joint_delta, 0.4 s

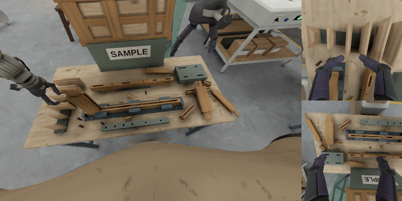R joints 135 18 -114 89 -84 41 64, 425 -204 371, 0 0 -100, 0 100 0, 126, tips 0 -74 146, 0 74 147. L joints 96 54 -106 83 -76 -3 -52, 449 458 134, 8 8 -99, 99 14 9, 38, tips 0 27 146, 0 -27 146. Torso joints 518. Base. Camera 111 -7 610, 47 -7 -88, -13 -99 0

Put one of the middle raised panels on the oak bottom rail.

R504497499495496506495500 L517454411453517533414501t500500500i500500500 T497 B500500500
